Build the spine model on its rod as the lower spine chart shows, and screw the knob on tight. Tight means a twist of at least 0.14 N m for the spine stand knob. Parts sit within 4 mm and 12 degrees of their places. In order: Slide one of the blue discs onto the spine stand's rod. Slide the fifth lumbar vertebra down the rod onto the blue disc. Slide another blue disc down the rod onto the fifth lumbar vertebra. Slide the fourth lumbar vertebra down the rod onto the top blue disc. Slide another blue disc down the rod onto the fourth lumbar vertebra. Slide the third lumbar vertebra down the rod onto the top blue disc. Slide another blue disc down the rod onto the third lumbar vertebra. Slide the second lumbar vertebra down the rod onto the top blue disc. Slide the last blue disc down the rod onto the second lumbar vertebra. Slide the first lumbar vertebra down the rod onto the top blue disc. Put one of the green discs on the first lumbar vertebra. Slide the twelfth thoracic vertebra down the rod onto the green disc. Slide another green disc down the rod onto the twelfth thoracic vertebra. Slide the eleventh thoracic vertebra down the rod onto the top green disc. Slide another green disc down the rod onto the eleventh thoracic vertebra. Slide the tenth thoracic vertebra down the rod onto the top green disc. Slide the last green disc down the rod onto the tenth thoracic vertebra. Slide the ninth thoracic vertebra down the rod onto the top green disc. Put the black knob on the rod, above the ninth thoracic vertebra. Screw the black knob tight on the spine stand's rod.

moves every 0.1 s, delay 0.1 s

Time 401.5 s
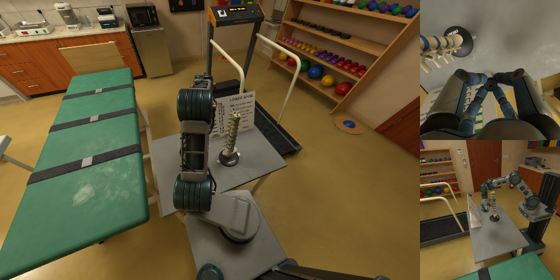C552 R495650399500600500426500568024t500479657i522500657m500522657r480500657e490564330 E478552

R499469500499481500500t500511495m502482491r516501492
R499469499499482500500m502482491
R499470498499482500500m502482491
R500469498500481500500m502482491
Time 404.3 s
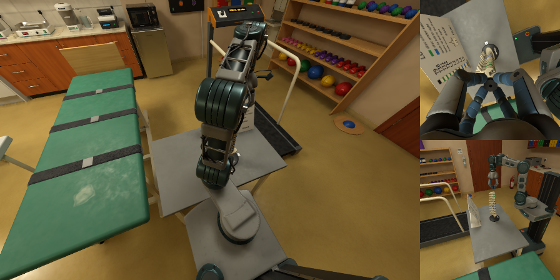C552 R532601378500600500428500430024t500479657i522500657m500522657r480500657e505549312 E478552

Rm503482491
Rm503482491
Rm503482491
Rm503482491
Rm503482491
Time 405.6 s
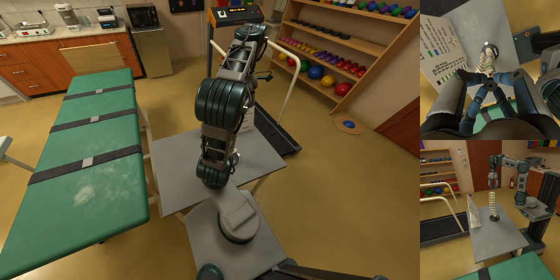C552 R533603378500600500428500430024t500479657i522500657m500522657r480500657e505549312 E478552

R500510500m503482491
R500510500m503482491e503499498
R500509500m503482491
R500507500m503482491
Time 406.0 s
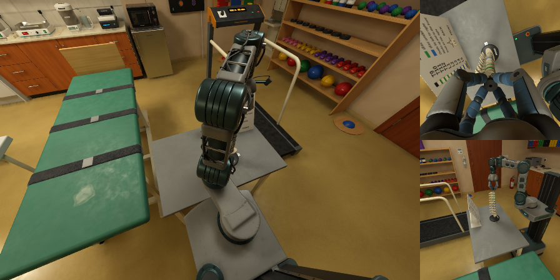C552 R532608378500600500428500430024t500479657i522500657m500522657r480500657e506549311 E478552

R499505500m503482491
R500503500m503482491
R501503500m503482491
Rm503482491
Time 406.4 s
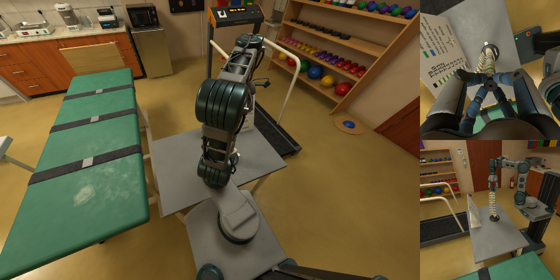C552 R532609378500600500428500430024t500479657i522500657m500522657r480500657e506549311 E478552

R499502500m503482491
R499502500m503482491
R500503500m503482491
Rm503482491
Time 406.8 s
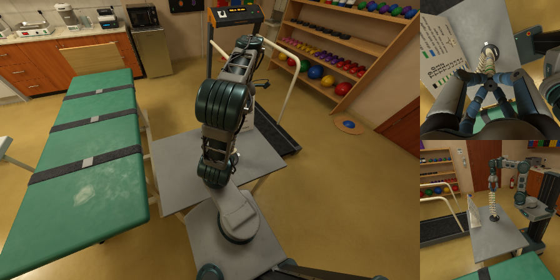C552 R532610378500600500428500430024t500479657i522500657m500522657r480500657e506549311 E478552

R500502500m503482491
Rm503482491
Rm503482491
Rm503482491
Rt501511495m503482491
Rt501511495m503482491
Rt501511495m503482491
Rt501511495m503482491
Rt501511495m503482491
Rt501511495m503482491
R500501500t501511495m503482491
R500502499t501511495m503482491
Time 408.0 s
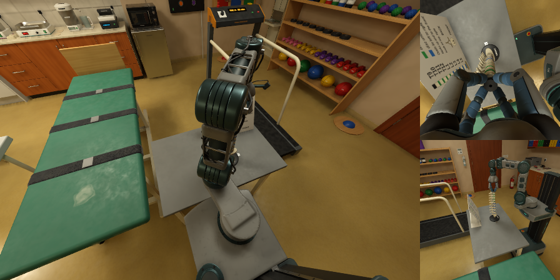C552 R532611378500600500428500430024t500479657i522500657m500522657r480500657e506549311 E478552

Rt501511495m503482491
R500501500t501511495i480500489m503482491
R500501500t501511495m503482491
Rt501511495m503482491
Rt501511495i481500490m503482491
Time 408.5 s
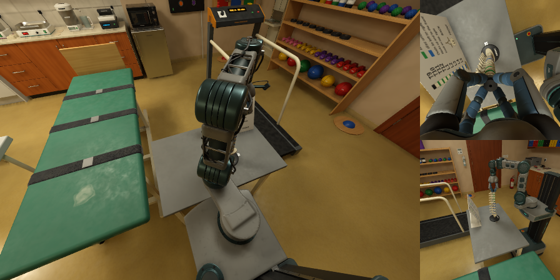C552 R533612378500600500428500430024t500479657i522500657m500522657r480500657e506549311 E478552

Rt501511495m503482491
Rt501511495m503482491r515500492
Rt501511495m503482491
Rt501511495m503482491
Rt501511495m503482491
R500501500500503500500t501511495m503482491
R500501500500509500500t501511495m503482491
R500501500500515500500t501511495m503482491
R500501500500522500500t501511495m503482491
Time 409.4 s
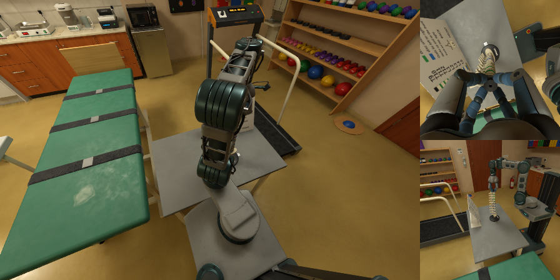C552 R533612378500600500421500439024t500479657i522500657m500522657r480500657e505549311 E478552

R500501500500529500500t501511495m503482491
R500501500500536500500t501511495m503482491
R500501500500542500500t501511495m503482491
R499501500500546500500t501511495m503482491
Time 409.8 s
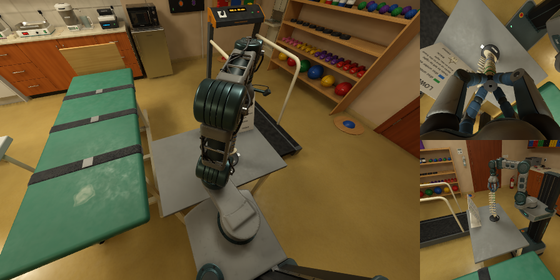C552 R533612378500600500401500484024t500479657i522500657m500522657r480500657e504549312 E478552

R499501500500548500500t501511495m503483491
R499501500500549500500t501511495m503483492r515500493
R499501500500549501500t501511495m503483492
R499501500500549501500t501511495m503483492
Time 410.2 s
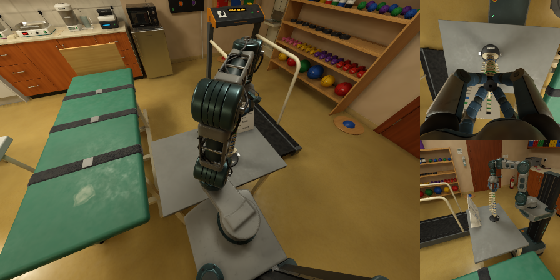C552 R533612378500600500414500551024t500479657i522500657m500522657r480500657e503549312 E478552

R499501500500548500500t501511495m503483492
R498501500500548500500t501511495m503483491
R498501500500549500500t501511495m503483491
R499501501500549501500t501511495i480500489m503483491
